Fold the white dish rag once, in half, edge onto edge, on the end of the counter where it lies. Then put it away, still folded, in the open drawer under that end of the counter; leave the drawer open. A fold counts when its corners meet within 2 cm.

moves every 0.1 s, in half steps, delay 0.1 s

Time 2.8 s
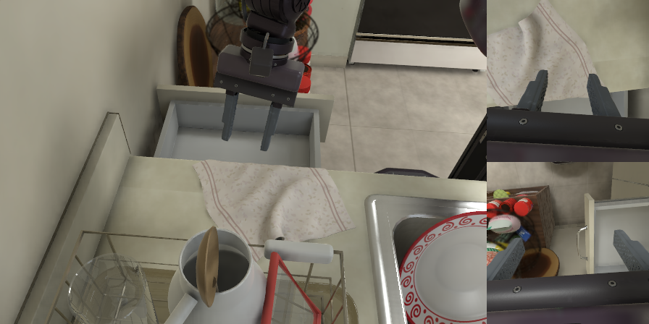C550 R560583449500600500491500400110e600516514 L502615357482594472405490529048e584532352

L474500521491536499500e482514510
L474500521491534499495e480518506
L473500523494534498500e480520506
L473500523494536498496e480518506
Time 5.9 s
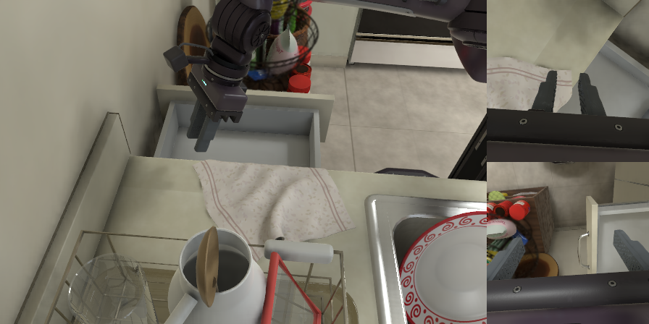C550 R560599450501600500491500400110e599531514 L482632372465591479457505590026e573558355

hold
hold
hold
L502504501
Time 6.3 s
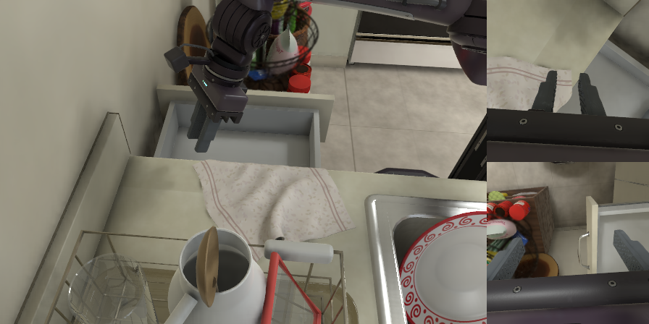C550 R560598449500600500491500400110e600532514 L482632372465591479457505590026e573559355

L498522496498496499500
L493540493498494499500e479530510
L490546493500494500500e478536505
L494544494500494500500e481532504
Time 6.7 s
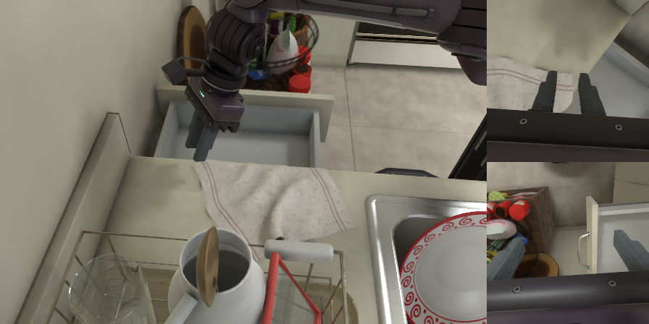C550 R560599450500600500491500400110e600532514 L481639371466591477455506589026e571562356

L499532497
L502524501
L503520502
L503520502
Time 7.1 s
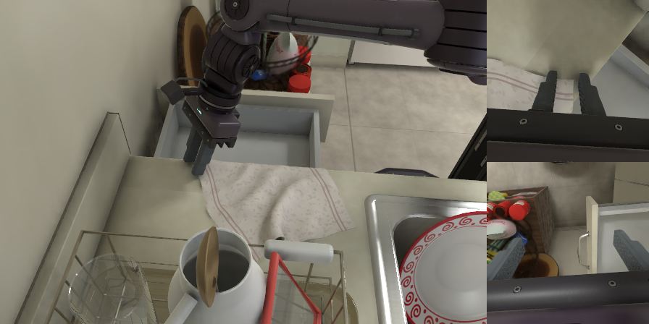C550 R560599450500600500491500400110e600532514 L480645370467591476453505588026e569567355

L504522501
hold
hold
hold
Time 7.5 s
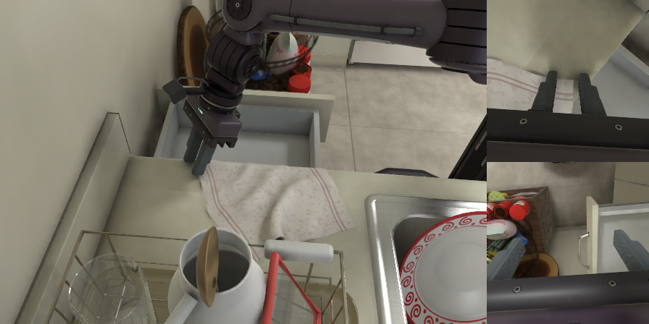C550 R560598450500600500491500400110e600532514 L480645370466591476453506588026e568567356

L506514499502500497491
L506506494502500497483
L507506493502500497500
L508504491502500497474
L509504489
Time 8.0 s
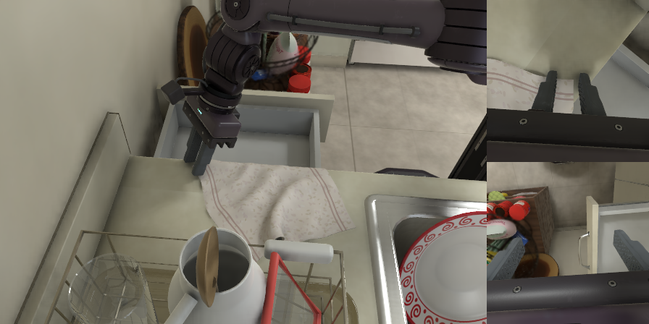C550 R559599450501600500491500400110e600532514 L480645370467591476453506588026e569567356

L508506491
L507506493502500497500
L508506495502500497500
hold
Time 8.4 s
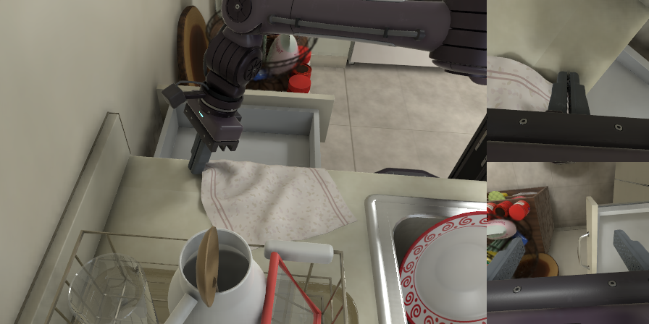C550 R560598449500600500491500400110e600532513 L481645368468592477453506588002e569566354

L505506496501500498500
hold
L506506499499500497500
hold
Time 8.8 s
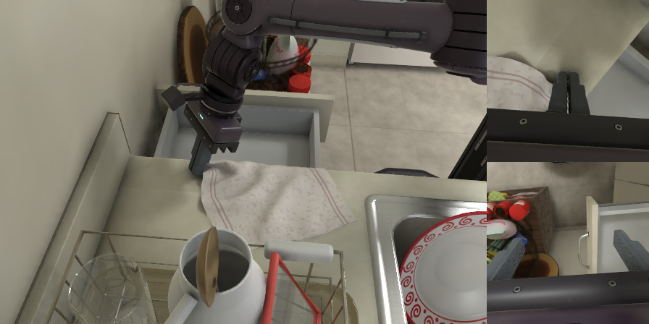C550 R560599450500600500491500400110e600532514 L481645367468592478453505588002e570566354

hold
L507478490498500499500
L507448478497502501500
L506428476495504504500e521460501
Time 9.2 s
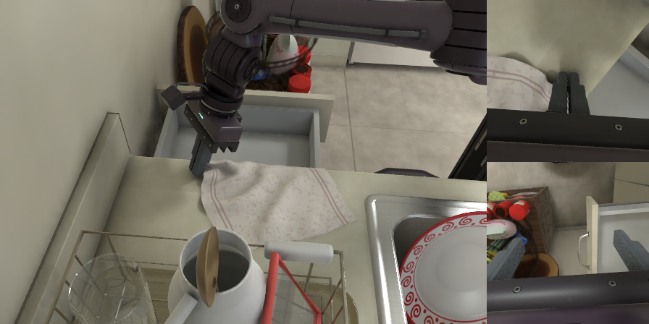C550 R560599450501600500491500400110e600532514 L481644367469592477453506588002e570566354

L509428475495502504500e521458504
L510432470496502502500
L509442461496504502500
L511452450494504501500
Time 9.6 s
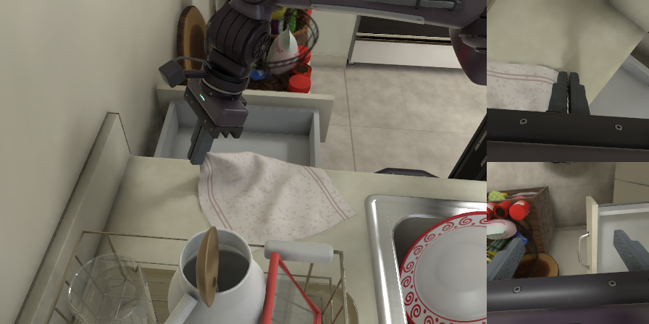C550 R560598450500600500491500400110e600532514 L483629360466591475455507589002e575557352

L513458444494504501500
L514468442493506500500
L516478446490508501500
L512490467493506500500
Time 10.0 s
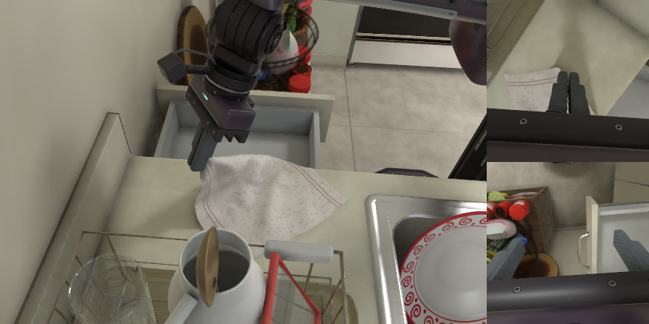C550 R560599449501600500491500400110e600532514 L484620348465590473458510590002e581554348

hold
hold
L502498504
hold
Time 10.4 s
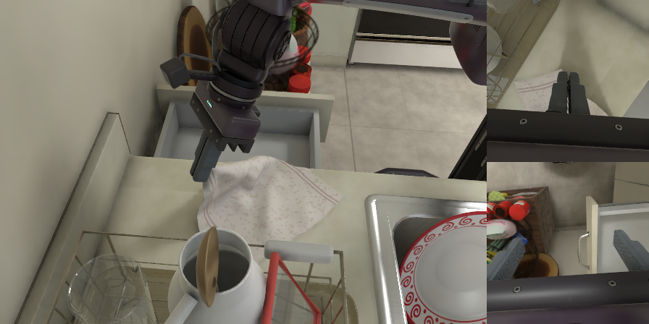C550 R560599450500600500491500400110e600532514 L486619344464589471461513591002e583554346

hold
L519504474495486504500
L534512448493470507500
L540518438493464510500
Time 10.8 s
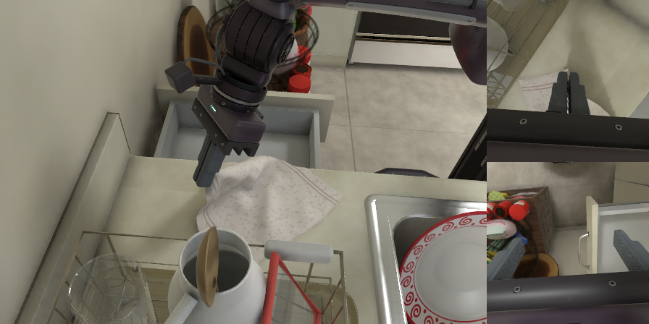C550 R560599450501600500491500400110e600532514 L488620340465588467454514587002e583554345

L541522441493464507500e510504488
L535532449493466510500e505506492
L530542458494466513500e500516488
L530548462494464513500
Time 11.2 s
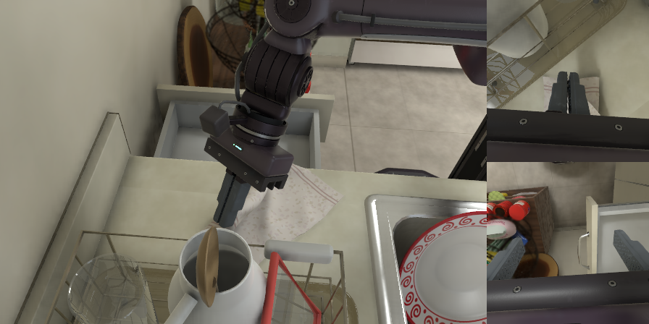C550 R560599449501600500491500400110e600532514 L495627327469583454431513571002e587555341

L527548465495468511500
L518528480497480508500
L509508494
hold
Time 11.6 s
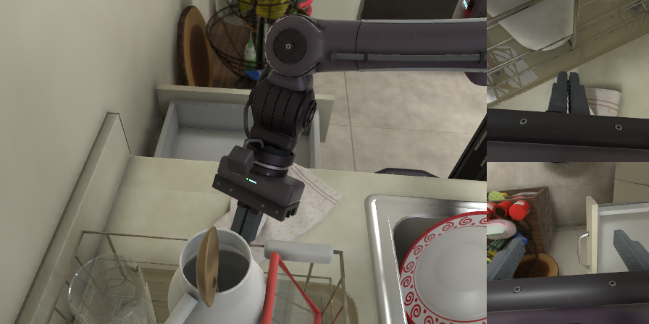C550 R559599449501600500491500400110e600532514 L499635321472580447418509557002e587559338

hold
hold
hold
L507512493497500501500
L511526486493500500500
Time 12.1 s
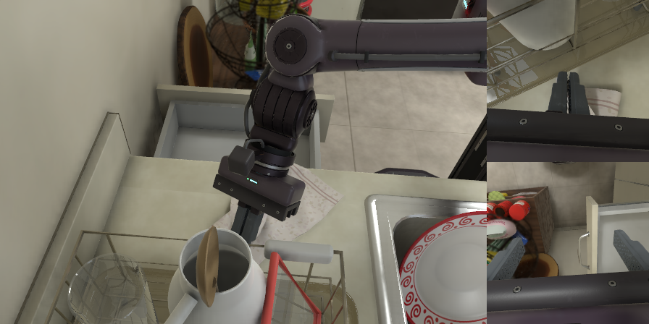C550 R560599449500600500491500400110e600532514 L500635321473580447418510557002e587559338

L510530488492498502500
L507524493494498501514
L506514499497500501500
L503502502496500502500
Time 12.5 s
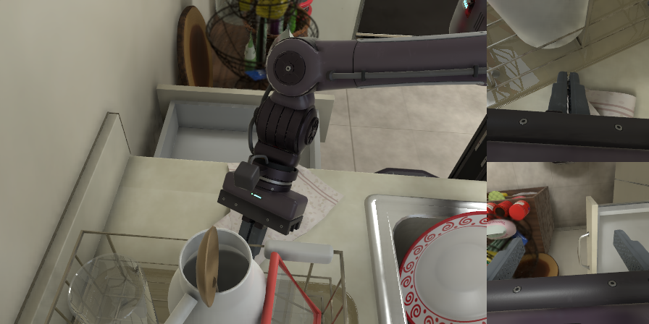C550 R560599449500600500491500400110e600532514 L501641318473577443418512555002e586561337

hold
hold
hold
L508472513499502502506
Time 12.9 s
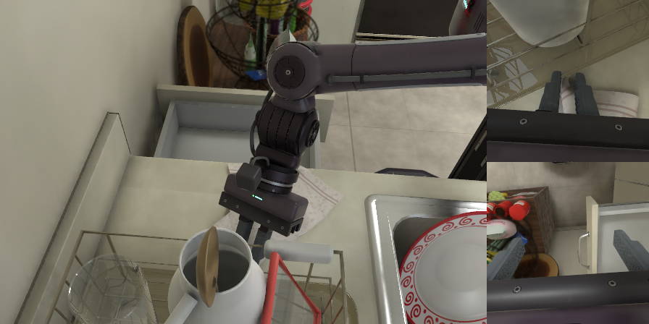C550 R560599450500600500491500400110e600532514 L501642318472576442418512555016e586561337

L512446529500502500509
L508440550506502499500
L501452568514506497500
L494462579520508494500
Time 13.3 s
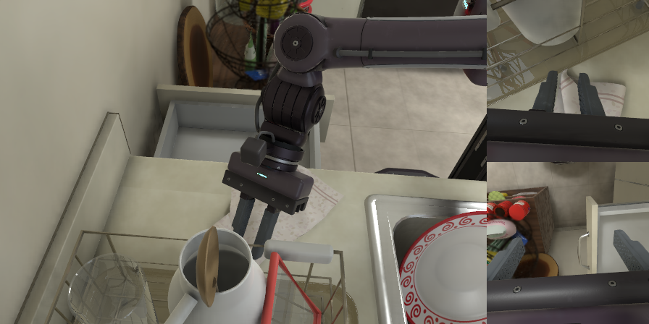C550 R560599449500600500491500400110e600532514 L502633324471577443418511557025e588557338

L488470588522510493500e487468539
L486482591520510491500e479470546
L487494594517512492500
L487508594514512490500
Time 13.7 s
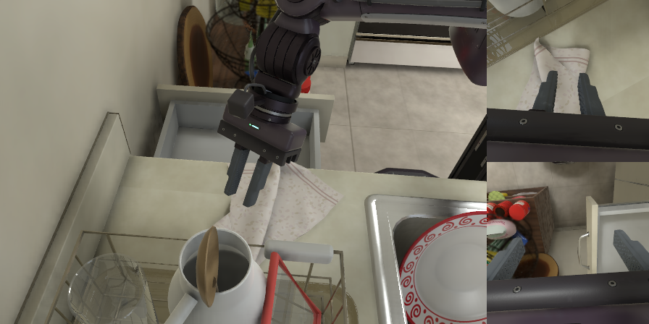C550 R560599449501600500491500400110e600532514 L500627342472586458423506563025e586551345

L487516594512512489500
L487520594512512489500e456514543
L487518589511510490500e453534529
L494510553506506494500e467532514
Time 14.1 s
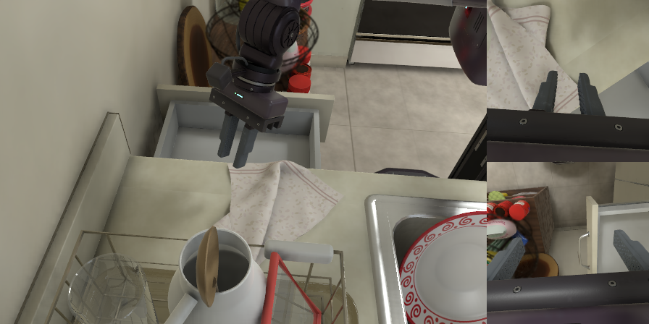C550 R560599450500600500491500400110e600532514 L497630363476592469430506571025e579552354

L501502517e485516505
hold
hold
hold
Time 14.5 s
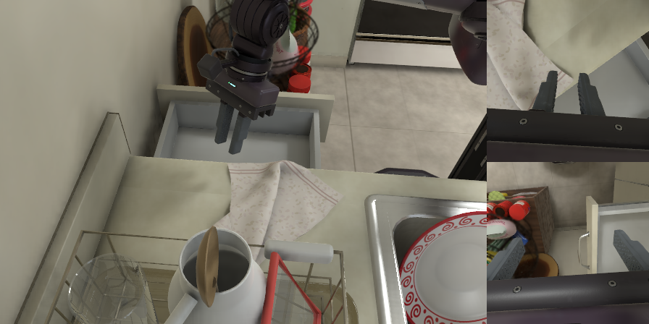C550 R560599449500600500491500400110e600532514 L495632370477593472432506573025e575556355

hold
L499524502501492498500
L500548500501486498500e473534509
L500554500501486498500e473540504
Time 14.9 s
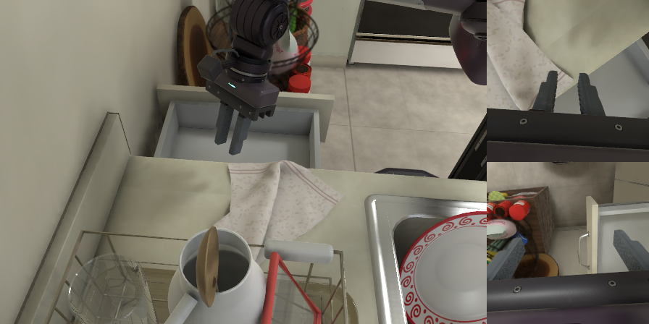C550 R560599450500600500491500400110e600532514 L495634370478593472430505571025e574556355

L500546500501490498500e480532506
L502534501500494500500e485524505
L503524502
L503512502
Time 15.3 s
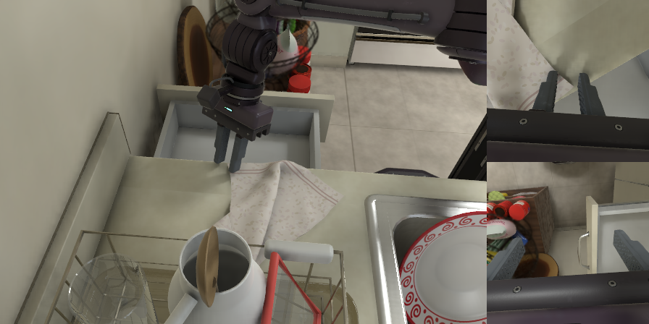C550 R559599449501600500491500400110e600532514 L495644369482594471425506565025e570563355

L503504502500500500492
L506504499
L507504497503500499484e502496501
L508504495e503492502
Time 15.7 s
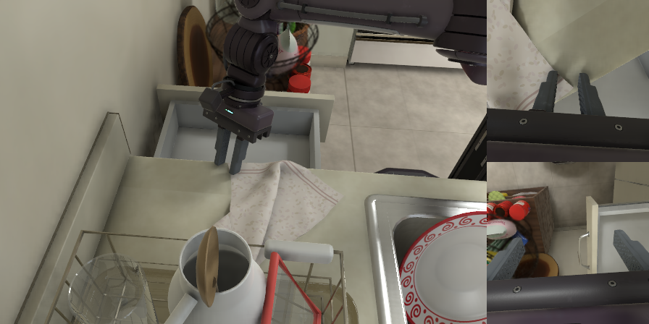C550 R560599450500600500491500400110e600532514 L495645370482594470424506565025e570564355

L508506495501500498493e502494504
L508506495501500498500e501496503
L509506497502500497495e502496501
L510506495e502496501
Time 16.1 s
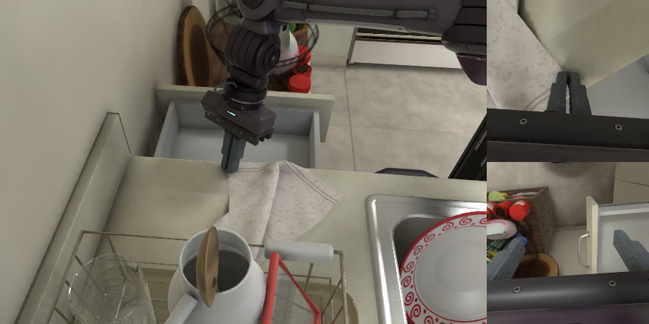C550 R560599450500600500491500400110e600532513 L496645369482594471424505565004e571561355

L509506494501500498500e504494501
L508506495501500498500
hold
L506506499501500498500
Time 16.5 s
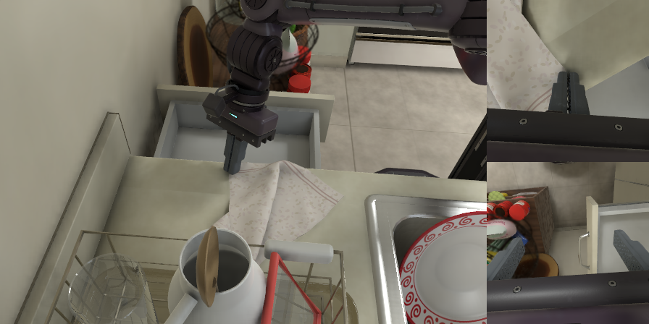C550 R560599450500600500491500400110e600532513 L497645368483595473424505565001e573560355

hold
hold
hold
L515472495501498503500
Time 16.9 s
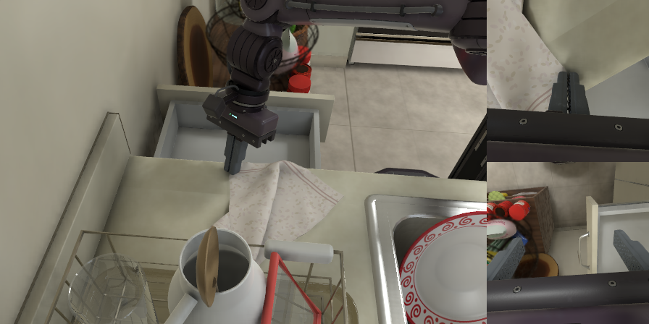C550 R560599450500600500491500400110e600532513 L497645368483595473424505565001e573560355

L527440491502494508500e535468480
L533422490504492512500e547456476
L541426488505490510500e547462476
L551438488507482507500e549466477
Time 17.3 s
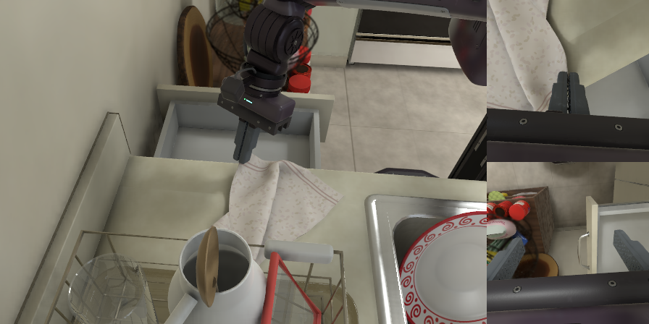C550 R560598449501600500491500400110e600532513 L502633366478594474421499562001e580554350

L560452482508474505500e555468478
L565458478509472504500e559468479
L565462478509474504500e558472481
L544476488506482502500e535482490
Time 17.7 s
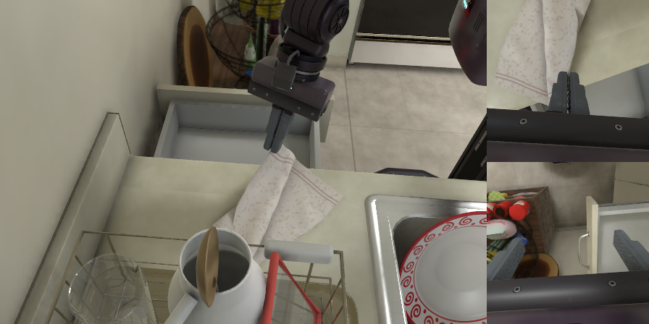C550 R560599450501600500491500400110e600532514 L515623361479595477412491546001e593546344

hold
hold
hold
hold
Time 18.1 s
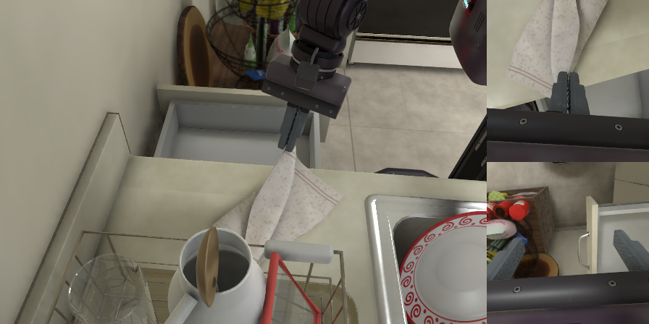C550 R559599450501600500491500400110e600532514 L518621360480595477409490541001e598544342

hold
L506496499
L506496499
hold
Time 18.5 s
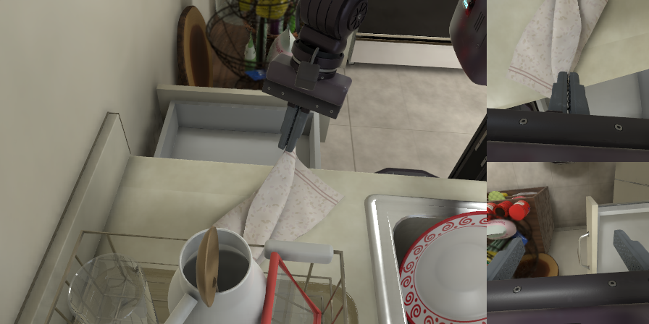C550 R560599449500600500491500400110e600532514 L519621360480595477409490541001e598544342

hold
hold
hold
hold
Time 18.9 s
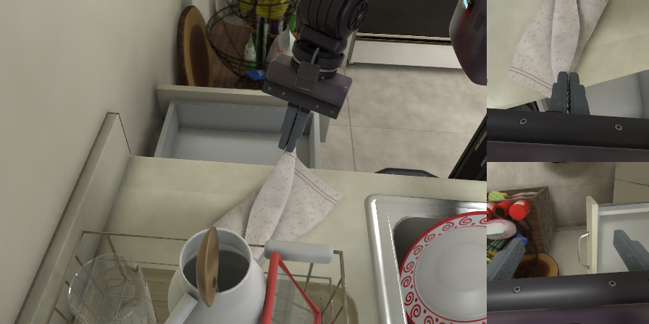C550 R560599450501600500491500400110e600532514 L519621360480595477409490541001e598544342

hold
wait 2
L527506491503490507500e527500484
L552514482507480512500e557500468
L564520479510478514500e564508460
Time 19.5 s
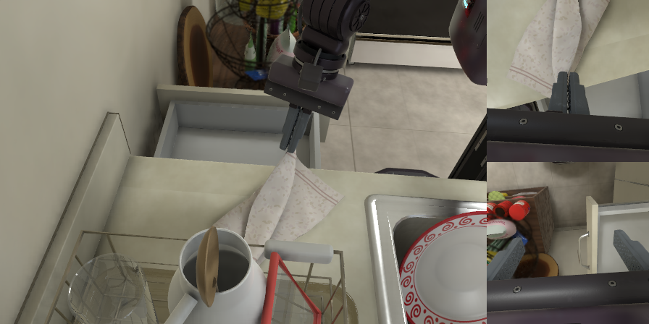C550 R559599450501600500491500400110e600532514 L521622359479595477408489538001e601544340

L562524481510478514500e560514463
L553532484510478511500e551518466
L545538489508480510500e544518473
L543540492508482510500e541520477
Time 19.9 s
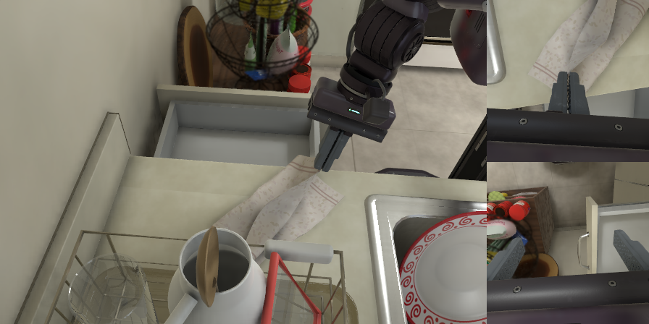C550 R560598449500600500491500400110e600532514 L533628354473594481405477521001e615547331

L542538494508484510500e539530473
L527522499505490508500
L510506499
hold
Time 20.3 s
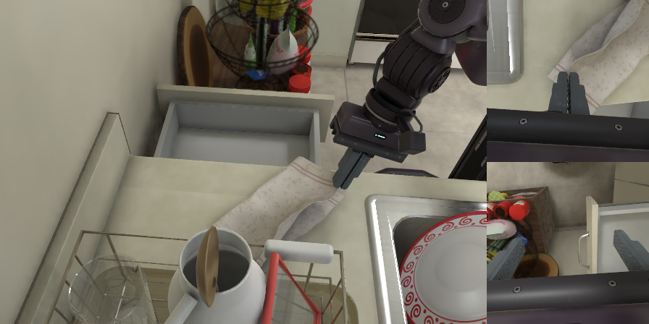C550 R560599449501600500491500400110e600532514 L541635352468593482405469509001e623553326

hold
hold
hold
hold
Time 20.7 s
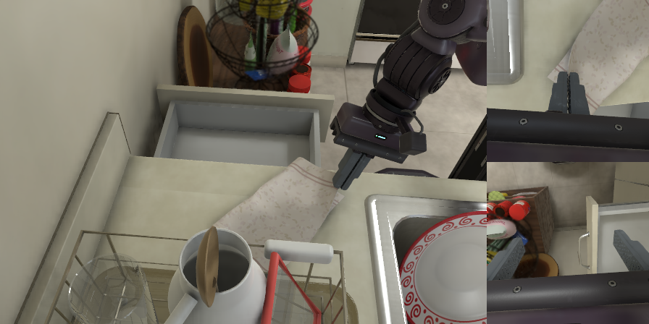C550 R559599450501600500491500400110e600532514 L541636352468593482405469509001e623552326

hold
hold
L506516502
L513530499
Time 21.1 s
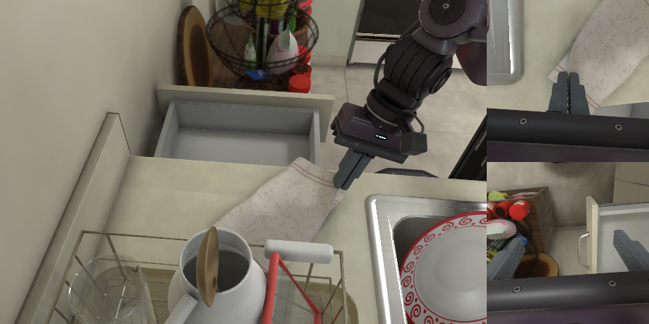C550 R560599450500600500491500400110e600532514 L541636352468593482405469509001e623553326

L513534499
L510526499500500500514
L506514502
L503502502502500501500
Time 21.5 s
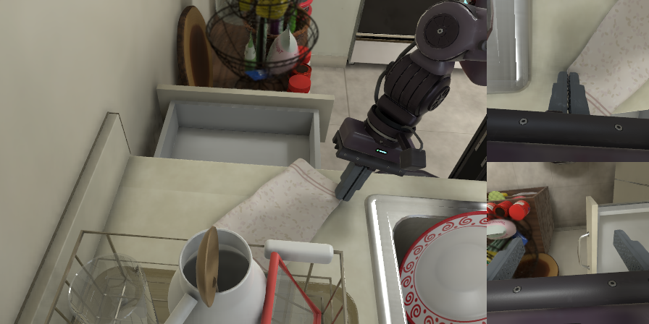C550 R560599449500600500491500400110e600532514 L543643352468593482405469509001e623556324

hold
L502498501503500499500
hold
hold
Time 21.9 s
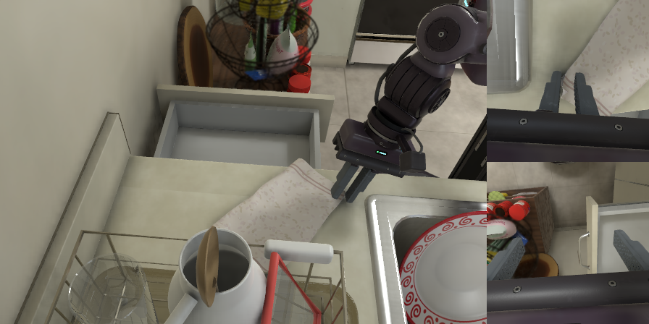C550 R560599450500600500491500400110e600532514 L543643352468593484405469509015e623557324

hold
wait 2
L513464506500500500508
L517432511500498500511
L510438511498488499500
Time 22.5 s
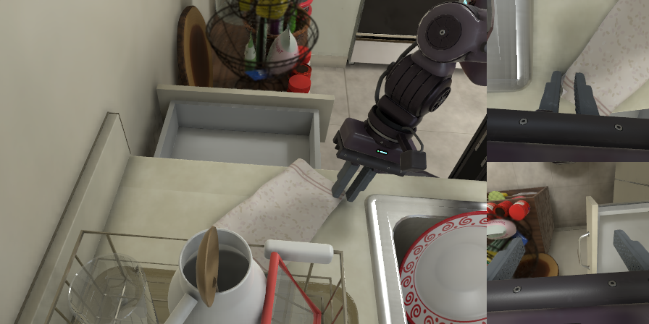C550 R559599449501600500491500400110e600532514 L543640352469594484405470509015e625556324

L499462509498476496515e475446539
L490478508497468493500e458442547
L485482509497466493510e449454545
L485484509499466494500
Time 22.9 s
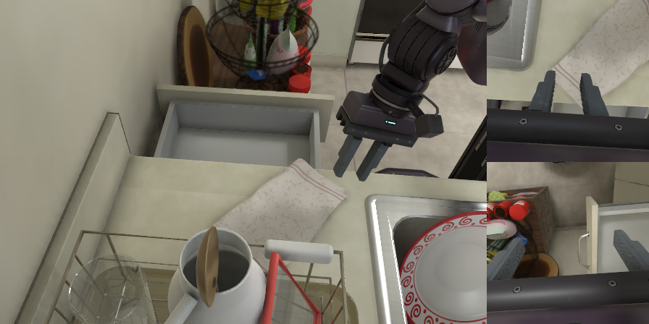C550 R560599450500600500491500400110e600532514 L543630354474594478404472494030e622546331

L486482507499464494503
L487482508499464494500
L486482510497466493503
L485482509497466493500
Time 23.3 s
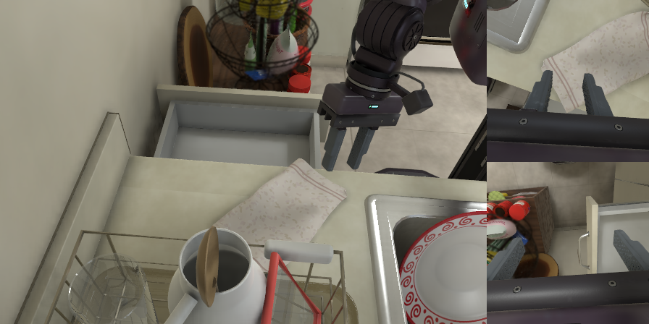C550 R560599449500600500491500400110e600532514 L539627355485595471408476468037e612539340

L487484508499468494500
L494490506499480497500
hold
hold
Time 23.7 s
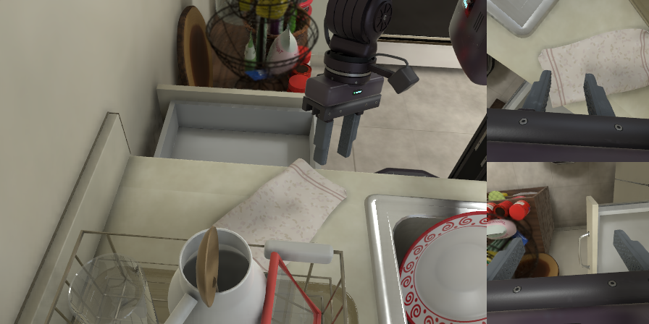C550 R559599450501600500491500400110e600532514 L536624357496595468416479450040e604536348

L503498502
hold
L501498503
L501498503
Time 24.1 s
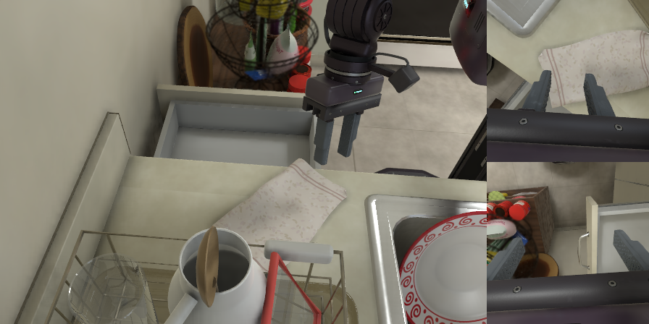C550 R560599449500600500491500400110e600532514 L537624357496595468416479449040e604536348

L501498503
hold
hold
L493502486495514497494
